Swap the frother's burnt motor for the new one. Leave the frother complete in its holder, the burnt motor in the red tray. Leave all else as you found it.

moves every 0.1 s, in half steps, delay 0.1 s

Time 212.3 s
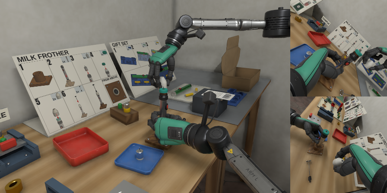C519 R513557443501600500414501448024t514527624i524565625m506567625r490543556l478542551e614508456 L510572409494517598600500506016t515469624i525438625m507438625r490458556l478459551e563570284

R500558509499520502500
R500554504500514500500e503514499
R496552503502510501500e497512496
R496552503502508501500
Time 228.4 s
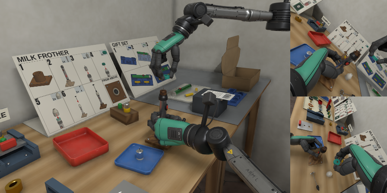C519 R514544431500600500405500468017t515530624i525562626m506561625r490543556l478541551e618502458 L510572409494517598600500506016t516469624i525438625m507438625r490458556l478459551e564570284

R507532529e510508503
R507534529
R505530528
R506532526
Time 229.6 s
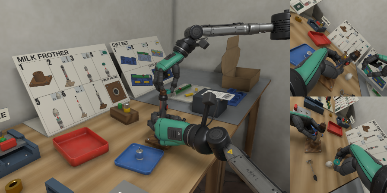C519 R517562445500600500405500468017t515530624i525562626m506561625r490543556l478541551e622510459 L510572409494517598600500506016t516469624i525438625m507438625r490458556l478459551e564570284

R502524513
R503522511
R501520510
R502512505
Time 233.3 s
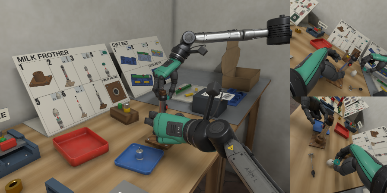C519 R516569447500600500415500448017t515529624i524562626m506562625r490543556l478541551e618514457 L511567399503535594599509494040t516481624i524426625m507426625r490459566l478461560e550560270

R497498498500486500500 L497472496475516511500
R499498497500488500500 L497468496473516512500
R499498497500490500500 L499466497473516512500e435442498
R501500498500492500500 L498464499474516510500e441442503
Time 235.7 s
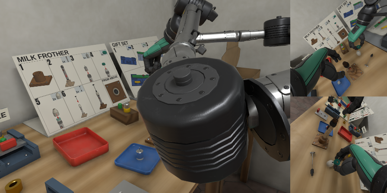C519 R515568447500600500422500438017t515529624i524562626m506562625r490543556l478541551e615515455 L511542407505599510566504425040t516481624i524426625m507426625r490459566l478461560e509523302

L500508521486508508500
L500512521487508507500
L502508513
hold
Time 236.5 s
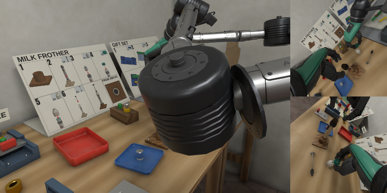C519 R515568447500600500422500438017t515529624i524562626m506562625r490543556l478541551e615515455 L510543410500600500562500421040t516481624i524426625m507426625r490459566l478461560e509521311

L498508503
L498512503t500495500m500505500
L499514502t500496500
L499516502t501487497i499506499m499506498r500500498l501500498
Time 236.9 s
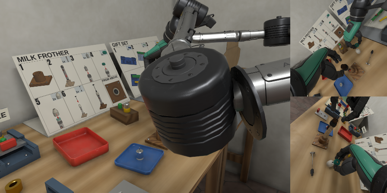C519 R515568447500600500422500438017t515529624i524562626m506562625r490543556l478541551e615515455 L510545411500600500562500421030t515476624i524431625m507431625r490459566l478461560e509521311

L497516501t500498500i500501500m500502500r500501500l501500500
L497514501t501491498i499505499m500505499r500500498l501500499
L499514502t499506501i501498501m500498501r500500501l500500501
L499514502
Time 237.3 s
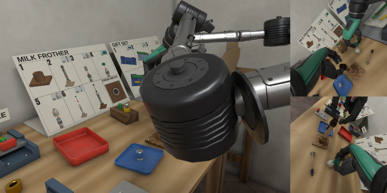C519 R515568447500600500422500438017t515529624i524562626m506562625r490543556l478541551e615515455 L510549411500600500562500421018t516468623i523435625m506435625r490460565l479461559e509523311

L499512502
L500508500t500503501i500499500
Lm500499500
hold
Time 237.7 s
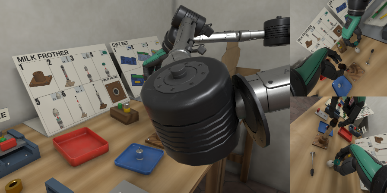C519 R515568447500600500422500438017t515529624i524562626m506562625r490543556l478541551e615515455 L509551412500600500562500421027t515475624i524432626m506433625r490460566l479461559e510524311

hold
Lt500494500i500505500m500505500
L501498498
Lt500494500i500505500m500505500
Lt500494500i500506500m500505500
Lt500495500i500505500m500505500
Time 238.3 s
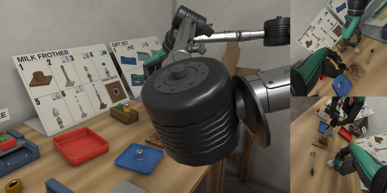C519 R515568447500600500422500438017t515529624i524562626m506562625r490543556l478541551e615515455 L510551411500600500562500421018t515470625i524437626m506437625r490460566l479461559e510524310

Lt500499500i500506500m500502500
Lt501494498i499502499m500502499
Lt501487496i499504498m500504498r500500497l500500498
Lt502480493i498506497m500507497
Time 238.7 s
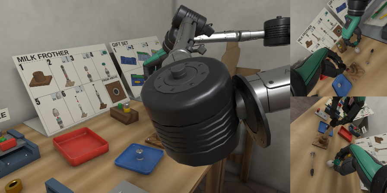C519 R515568447500600500422500438017t515529624i524562626m506562625r490543556l478541551e615515455 L510551411500600500562500421014t515469625i524441626m506439626r490460566l479461559e510524310

Lt502484495m500506497r500500497l501500497
L500498500t501484495i499508498m500508497r500500497
Li499509497r500500497l501499498
Lr500500497l500500498
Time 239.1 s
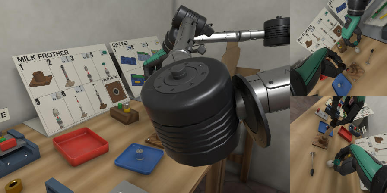C519 R515568447500600500422500438017t515529624i524562626m506562625r490543556l478541551e615515455 L510551411500600500562500421012t515466624i524440626m507439625r490460563l479461557e510524310

hold
Lt502483494m499509496r500500497l500500498
Ll500499498
Lr500499497l500499498
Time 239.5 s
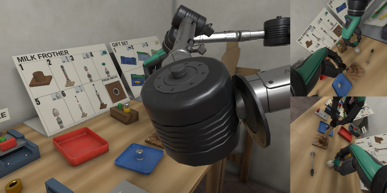C519 R515568447500600500422500438017t515529624i524562626m506562625r490543556l478541551e615515455 L509551411500600500562500421012t515467624i524441625m507439626r490460560l479460554e510524310

Ll500499498
hold
Lr499499499l500499499
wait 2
L501496498t503483494r500498499
L501494498
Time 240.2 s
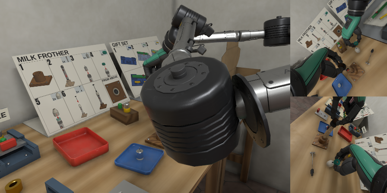C519 R515568447500600500422500438017t515529624i524562626m506562625r490543556l478541551e615515455 L509551411500600500562500421011t515466624i524441625m506439625r490458556l478458551e510524310

L500492500
L500494500
L500494500
L500492500
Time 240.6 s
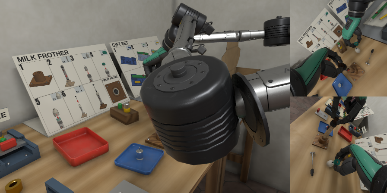C519 R515568447500600500422500438017t515529624i524562626m506562625r490543556l478541551e615515455 L509549411500600500562500421011t515466624i524440625m506439625r490457556l478458551e510523311

L500492500
L500494500
L500496500
hold
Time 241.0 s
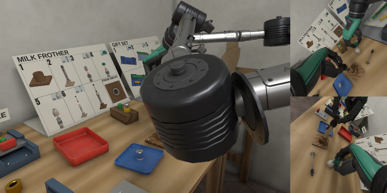C519 R515568447500600500422500438017t515529624i524562626m506562625r490543556l478541551e615515455 L509548411500600500562500421011t515466624i524440625m506439625r490457556l478458551e509523311

hold
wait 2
L501494498
L501490498
L500488500
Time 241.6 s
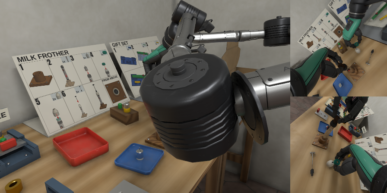C519 R515568447500600500422500438017t515529624i524562626m506562625r490543556l478541551e615515455 L509548411500600500562500421011t515466624i524440625m506439625r490457556l478458551e509523311

L501488503
L502486501
L500486500
L500488500
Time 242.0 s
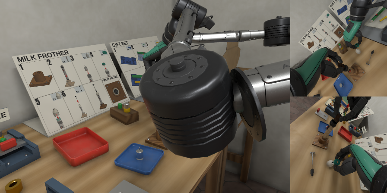C519 R515568447500600500422500438017t515529624i524562626m506562625r490543556l478541551e615515455 L510545412500600500562500421011t515466624i524440625m506439625r490457556l478458551e509522312

L500490500
hold
L500496500
hold
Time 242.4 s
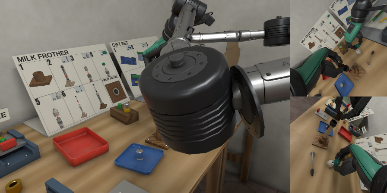C519 R515568447500600500422500438017t515529624i524562626m506562625r490543556l478541551e615515455 L509544412500600500562500421011t515466624i524440625m506439625r490457556l478458551e509521312

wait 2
L489494496500498500500
L474492492
L464490491500496500500
L461492492500496500500
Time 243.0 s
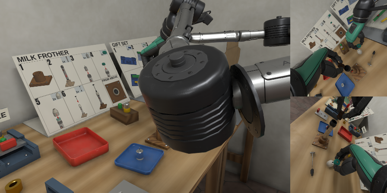C519 R515568447500600500422500438017t515529624i524562626m506562625r490543556l478541551e615515455 L507543411500600500562500422011t515466624i524440625m506439625r490457556l478458551e509520311

L459494491500496500500e495488488
L458496490500496500500
L456498489502494501500
L454500488
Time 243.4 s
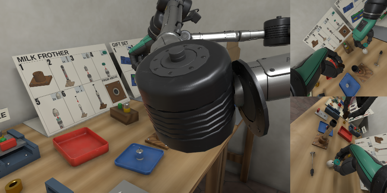C519 R515568447500600500422500438017t515529624i524562626m506562625r490543556l478541551e615515455 L499542409500600499564499424011t515466624i524440625m506439625r490457556l478458551e508519309

L451506489500496500500
L447508488500496500500
L446514490500494500500
L446516490500494500500
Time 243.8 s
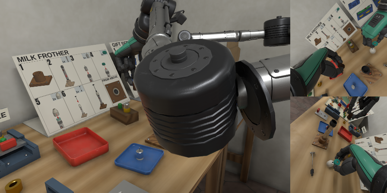C519 R515568447500600500422500438017t515529624i524562626m506562625r490543556l478541551e615515455 L489543407500600500567500426011t515466624i524440625m506439625r490457556l478458551e508519307

L447518488500494500500
L445518487
L445524487502496501500
L447528488502494501500i498509497m499510495
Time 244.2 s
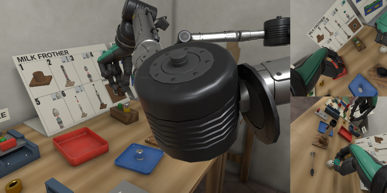C519 R515568447500600500422500438017t515529624i524562626m506562625r490543556l478541551e615515455 L478546405501600500569499428011t515466624i524440625m506439625r490457556l478458551e508519306

L447532488499494502500
L449532489499494502500
L452534491
L455534491502494501500
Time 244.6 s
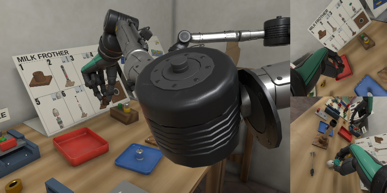C519 R515568447500600500422500438017t515529624i524562626m506562625r490543556l478541551e615515455 L467552403500600500572500431011t515467624i524440625m506440625r490457556l478458551e508521306

L457534492502494501500
L459536491500494500500
L463536493500496500500
L466534495500496500500e501500510
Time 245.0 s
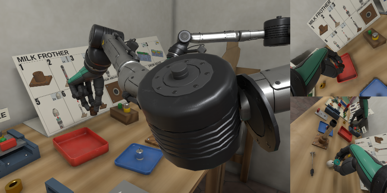C519 R515568447500600500422500438017t515529624i524562626m506562625r490543556l478541551e615515455 L458560401500600500574500433011t515467624i524440625m506440625r490457556l478458551e509522307

L470534497
L471536498501498503500
L476542498
L480540498
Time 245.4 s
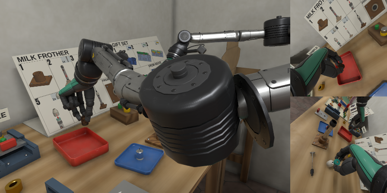C519 R515568447500600500422500438017t515529624i524562626m506562625r490543556l478541551e615515455 L451567400501600500576500435011t515467624i524440625m506440625r490457556l478458551e509523309

L483538497500498500500
L483538497
L485538498500498500500
L488532500
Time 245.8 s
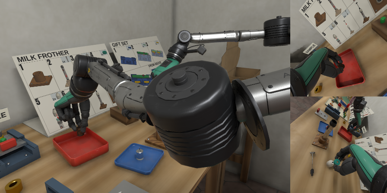C519 R515568447500600500422500438017t515529624i524562626m506562625r490543556l478541551e615515455 L447575400500600500576499435011t515467624i524440625m506440625r490457556l478458551e511525312

L494520499
hold
hold
hold
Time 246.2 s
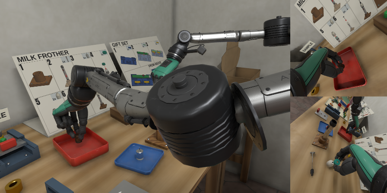C519 R515568447500600500422500438017t515529624i524562626m506562625r490543556l478541551e615515455 L446580400500600500577500436011t515467624i524440625m506440625r490457556l478458551e511527314

L500502500
L500506500
L500510500
L502512501
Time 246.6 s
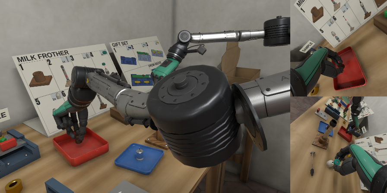C519 R515568447500600500422500438017t515529624i524562626m506562625r490543556l478541551e615515455 L446581400500600500577500436011t515467624i524440625m506440625r490457556l478458551e512527314

L502512501
L500512500
L498510499
L498510499
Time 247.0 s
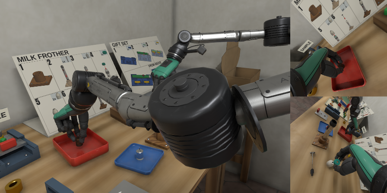C519 R515568447500600500422500438017t515529624i524562626m506562625r490543556l478541551e615515455 L446584400500600500577500436011t515467624i524440625m506440625r490457556l478458551e512528314

L500508500
L501506498t501483495i497510497m500508497
L501504498
hold
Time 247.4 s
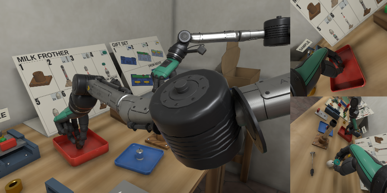C519 R515568447500600500422500438017t515529624i524562626m506562625r490543556l478541551e615515455 L446585400500600500577500436011t515467624i524440626m506440625r490457556l478458551e512528315

L500502500
L500502500
L500502500
L500502500
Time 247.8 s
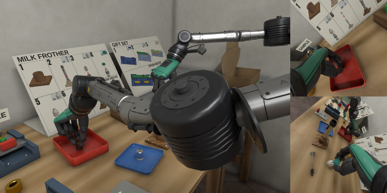C519 R515568447500600500422500438017t515529624i524562626m506562625r490543556l478541551e615515455 L446586400500600500577500436012t515467625i523441626m506440625r490457556l478458551e513529315

L500502500
L500504500
hold
L500504500
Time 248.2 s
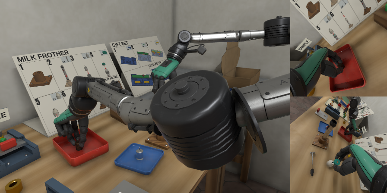C519 R515568447500600500422500438017t515529624i524562626m506562625r490543556l478541551e615515455 L445587400500600500577500436011t514467625i523441626m506440625r490457556l478458551e513529315

hold
L500500500
hold
hold
hold
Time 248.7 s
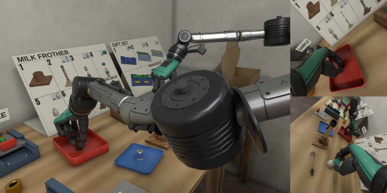C519 R515568447500600500422500438017t515529624i524562626m506562625r490543556l478541551e615515455 L445587400500600500577500436011t514467625i523441626m506440625r490457556l478458551e513529315

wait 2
Lt502485495i499508497m500507497
Lt501494498i500503499m500503499
Lt500501500i500499500m500499500
Lt500501500
L503500499t500501500i499498500m500498500
Lt500502500i499498500m500498500
Lt500504500i500495500m500495500
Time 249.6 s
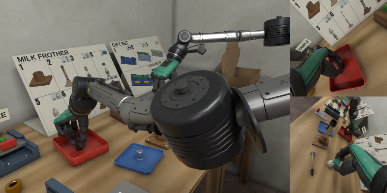C519 R515568447500600500422500438017t515529624i524562626m506562625r490543556l478541551e615515455 L445587400500600500577500436015t514469625i523439626m506438625r490457556l478458551e513529315

Lt500509500i500490500m500490500r500500503l500502504
Li501490500r500502506l500501503
Lr500504505l501502506
Lt501502499r500502505
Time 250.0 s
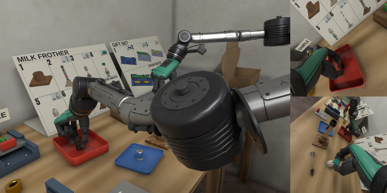C519 R515568447500600500422500438017t515529624i524562626m506562625r490543556l478541551e615515455 L446587400500600500577500436032t514477625i523430626m506430625r490457559l478460554e513529315

Lr500499503l501501504
Lr500499503
Lr500500502l500500502
hold
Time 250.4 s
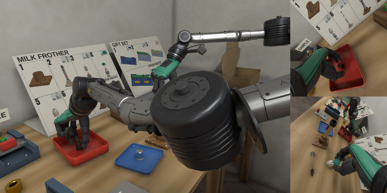C519 R515568447500600500422500438017t515529624i524562626m506562625r490543556l478541551e615515455 L446587400500600500577500436036t515479624i524427626m506428625r490459564l479461559e513529315

Lr500501501
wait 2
L500484500r500500501
L499470502
L499460502
L500462500
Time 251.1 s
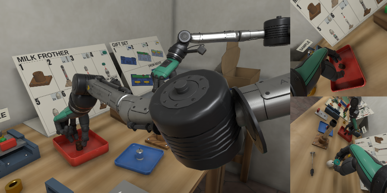C519 R515568447500600500422500438017t515529624i524562626m506562625r490543556l478541551e615515455 L445584400500600500577500436036t515479624i524427626m506428625r490460566l479461560e512528315

L501466498500498500500
L503470499
L510474499500498500500
L519476495500498500500
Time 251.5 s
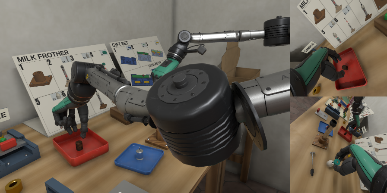C519 R515568447500600500422500438017t515529624i524562626m506562625r490543556l478541551e615515455 L446577400500600500577500437036t515479624i524427626m506428625r490460566l479461560e511526313

L532480488
L541484484500496500500
L551486483
L558488482500496500500
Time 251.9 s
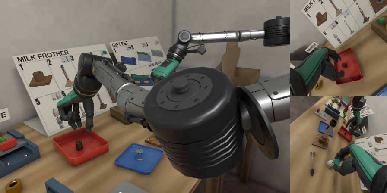C519 R515568447500600500422500438017t515529624i524562626m506562625r490543556l478541551e615515455 L451573398500600500578500438036t515479624i524427626m506428625r490460566l479461560e511527307

L563490482
L564492481e500500459
L560496483499498497500
L555498483
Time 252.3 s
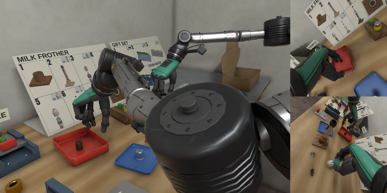C519 R515568447500600500422500438017t515529624i524562626m506562625r490543556l478541551e615515455 L463571394499600500580501439036t515479624i524427626m506428625r490460566l479461560e511528298

L553502486
L552502486
L552504486
L549504486
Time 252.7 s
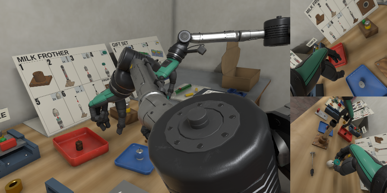C519 R515568447500600500422500438017t515529624i524562626m506562625r490543556l478541551e615515455 L474571391500600500580500440036t515479624i524427626m506428625r490460566l479461560e512529293

L546506487
L544506488
L541508489
L535508490
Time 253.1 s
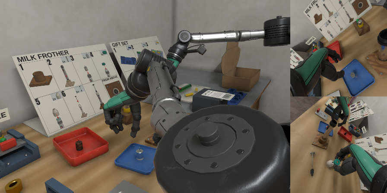C519 R515568447500600500422500438017t515529624i524562626m506562625r490543556l478541551e615515455 L484572389500600500580500440036t515479624i524427626m506428625r490460566l479461560e513530288

L530514492
L527518492e502502492
L524522495e503502495
L518522496
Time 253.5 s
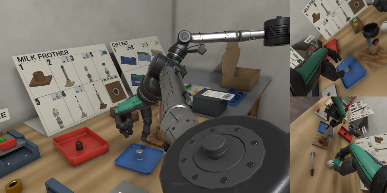C519 R515568447500600500422500438017t515529624i524562626m506562625r490543556l478541551e615515455 L490575387500600500580500440036t515479624i524427626m506428625r490460566l479461560e514531286

L510516499500500500500
hold
L500500500
hold
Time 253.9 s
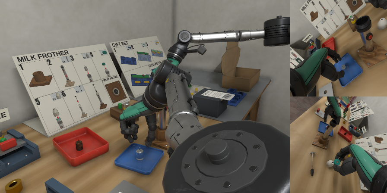C519 R515568447500600500422500438017t515529624i524562626m506562625r490543556l478541551e615515455 L493578386500600500580500440036t515479624i524427626m506428625r490460566l479461560e514532286

hold
L500504500t500496500i500505499m501504500
L500508500
L500512500i500504500
L497514501t500497500r500500499
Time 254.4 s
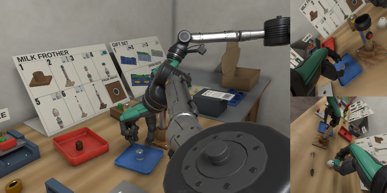C519 R515568447500600500422500438017t515529624i524562626m506562625r490543556l478541551e615515455 L492579386500600500580500440029t515475624i524432625m507431625r490460566l479461560e515532286

L497516501t500500501r500500499
L497516501t500498500i500502500m500502500
L500516500t499500500i500501500m500501500r500500501
L498516499i500499500r500500501
